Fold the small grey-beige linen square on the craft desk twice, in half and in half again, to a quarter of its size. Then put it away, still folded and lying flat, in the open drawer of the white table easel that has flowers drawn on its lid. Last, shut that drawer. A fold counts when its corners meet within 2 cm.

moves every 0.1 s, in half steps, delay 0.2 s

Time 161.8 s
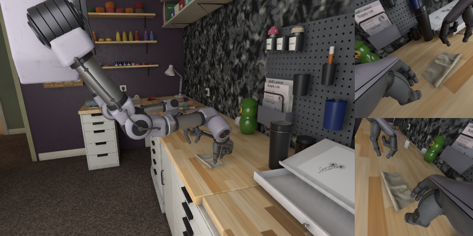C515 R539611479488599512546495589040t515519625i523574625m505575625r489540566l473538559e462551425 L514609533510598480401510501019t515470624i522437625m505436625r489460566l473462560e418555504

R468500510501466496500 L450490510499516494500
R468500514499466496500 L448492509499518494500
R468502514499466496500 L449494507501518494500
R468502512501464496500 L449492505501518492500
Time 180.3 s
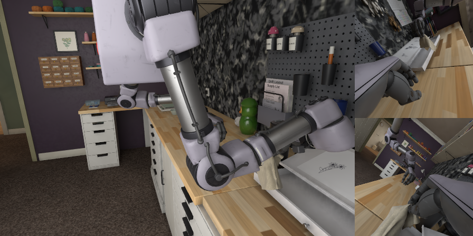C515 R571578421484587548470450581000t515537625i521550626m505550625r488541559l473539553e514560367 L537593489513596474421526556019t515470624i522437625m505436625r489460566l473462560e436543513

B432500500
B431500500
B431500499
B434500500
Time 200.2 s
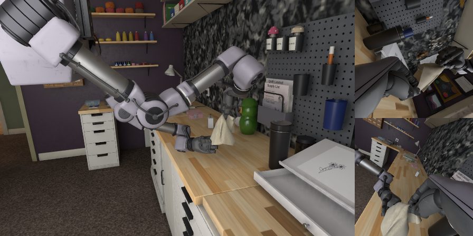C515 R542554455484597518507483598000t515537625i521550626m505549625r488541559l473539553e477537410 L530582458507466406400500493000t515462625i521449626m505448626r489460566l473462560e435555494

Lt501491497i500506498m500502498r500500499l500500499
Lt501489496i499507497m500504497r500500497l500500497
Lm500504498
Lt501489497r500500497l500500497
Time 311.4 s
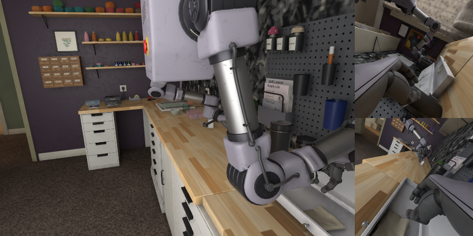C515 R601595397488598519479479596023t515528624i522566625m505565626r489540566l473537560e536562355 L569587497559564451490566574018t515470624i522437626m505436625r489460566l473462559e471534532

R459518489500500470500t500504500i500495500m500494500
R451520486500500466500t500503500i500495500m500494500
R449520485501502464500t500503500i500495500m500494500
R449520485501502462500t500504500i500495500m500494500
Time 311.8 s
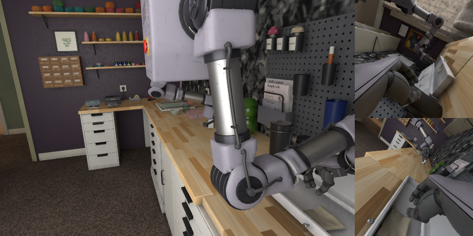C515 R596598395504598519477483596013t515532624i522561625m505560626r489540566l473537560e525563353 L569587497559564451490566574018t515470624i522437626m505436625r489460566l473462559e471534532

R449522485501500462500t500504500i500495500m500495499
R453524486501500464500t500504500i499495500
R455526488499502464500t500504500m500498500
R463530491499502462500t500504500
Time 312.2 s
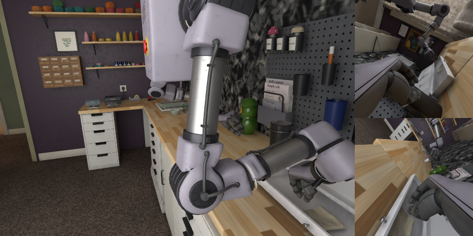C515 R586602392530593519473489596002t515536624i521555626m505552626r489540566l473537560e503561349 L569587497558564450490566574018t515470624i522437626m505436625r489460566l473462559e471534532

R471536494501500462500t500504500
R474542495501500462500t500504499i500497499m500498499
R476544495499502462500t502517493i499490496m500492495r500500498l500500498
R478542497499502464500t502522491i499487495m500490494r500500497l500500497
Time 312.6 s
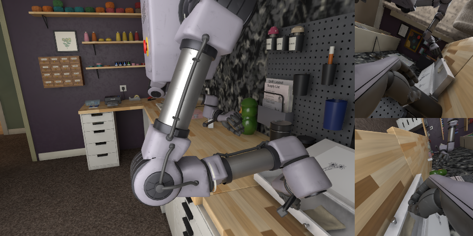C515 R579608390555581519472497596000t515540625i521552626m505550626r489540566l473537560e484555349 L569587497559564451490566574018t515470624i522437626m505436625r489460566l473462559e471534532

R484540498500500466500t501512496i499492497m500495498r500500497
R498536500500500472500t501502499i500497498m500500501r500500497l500500498
R512530502499500480500t500500499i500498499m500501500r500500497l500500498
R533520508500500488500r500500497l500500498
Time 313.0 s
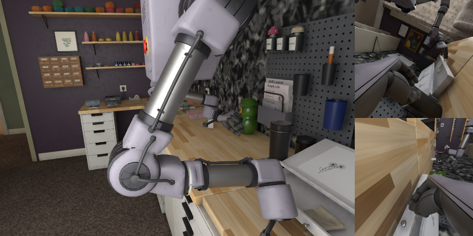C515 R576617390575564518473504596000t515543624i521551626m505548624r489540563l473537557e475550348 L569587497559564451490566574018t515470624i522437626m505436625r489460566l473462559e471534532

R549510510t500502499r500501498l500501498
R561504512l500501499
R567502515r500501500
R569500515m500499500
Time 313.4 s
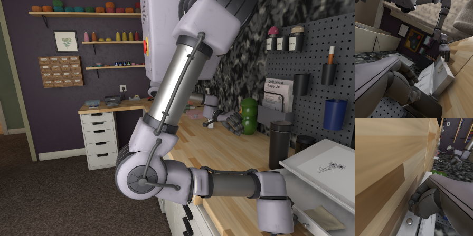C515 R582621391581556518474507596000t515541623i521552625m505549624r489541560l473538554e480553350 L569587497559564451490566574018t515470624i522437626m505436625r489460566l473462559e471534532

R569500515r500500501
R569500515l500500501
R569500515
R567500515i500497499
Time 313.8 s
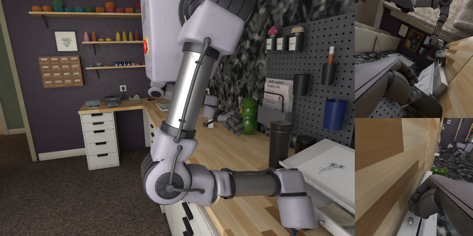C515 R596621394581556518474507596000t515541623i521552625m505549624r488541560l473538554e492559353 L569587497559564451490566574018t515470624i522437626m505436625r489460566l473462559e471534532

R563500514t500503499
R551498511
R541498509
R531500506
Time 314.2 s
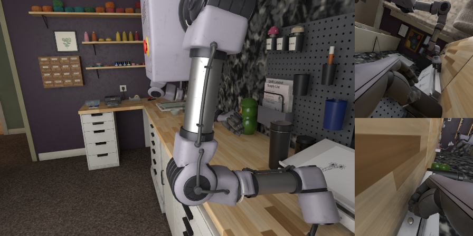C515 R611621397581556518474507596000t515541624i521551625m505548624r488541560l473538555e505562357 L569587497559564451490566574018t515470624i522437626m505436625r489460566l473462559e471534532

R524500505
R516500504
R510500503
R506500501
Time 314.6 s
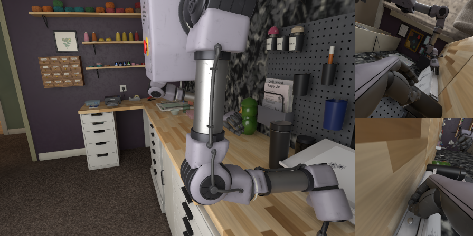C515 R618621398581556518474507596000t515541623i521551625m505549624r488541560l473538555e511563359 L569587497559564451490566574018t515470624i522437626m505436625r489460566l473462559e471534532

hold
hold
R492498497
R475494493m500501501
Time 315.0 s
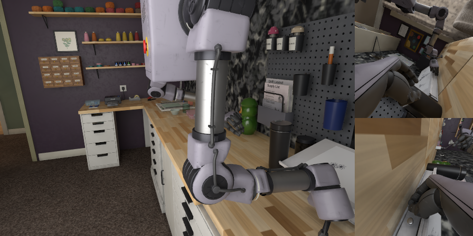C515 R619621399581556518474507596000t515541624i521551625m505548624r488541560l473538555e512563359 L568587497559564451490566574018t515470624i522437626m505436625r489460566l473462559e471534532

R449490487t500499500i500502500m500505501r500500501l500500501
R431480485t500490501i501513501m500514501r500499504l500499503
R425468484t500484501i501515501m500519501r500499505l500499504
R427458485i501514499m500515500r500499504
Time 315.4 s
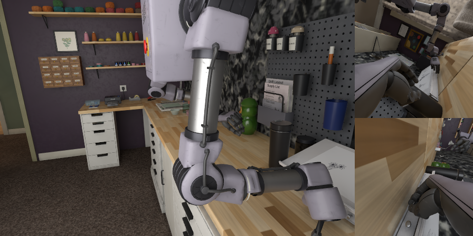C515 R611619397581556518474507596000t515540624i521553625m505552625r488541561l473538556e506563358 L569587497559564450490566574018t515470624i522437626m505436625r489460566l473462559e471534532

R431454485i501508499
R437454486t500497500
R451464490i500501500
R471478494
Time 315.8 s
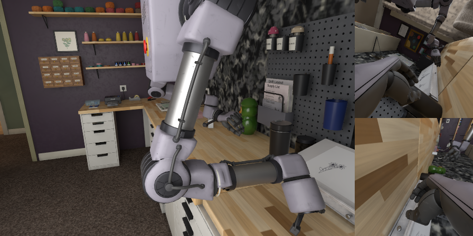C515 R596610393581556517474507596029t515525624i522569625m505569625r489540566l473537559e490558354 L569587497559564450490566574018t515470624i522437626m505436625r489460566l473462559e471534532

R486490498
R496496499
hold
hold
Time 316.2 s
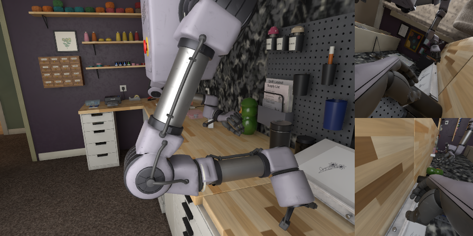C515 R590606392581556518474507596030t515524624i522569625m505569625r489540566l473537559e482554352 L569587497559564451490566574018t515470624i522437626m505436625r489460566l473462559e471534532

hold
hold
hold
hold
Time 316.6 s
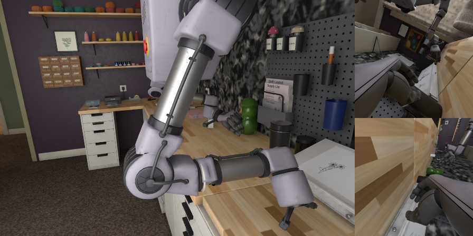C515 R590606392581556518474507596030t515524625i522569625m505569625r489540566l473537559e482554352 L569587497559564451490566574018t515470624i522437626m505436625r489460566l473462559e471534532

hold
hold
hold
hold
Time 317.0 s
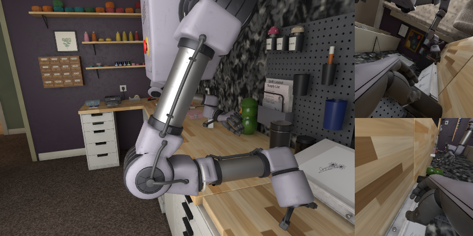C515 R590606392581556518474507596030t515524624i522569625m505569625r489540566l473537559e482554352 L569587497559564451490566574018t515470624i522437626m505436625r489460566l473462559e471534532

done
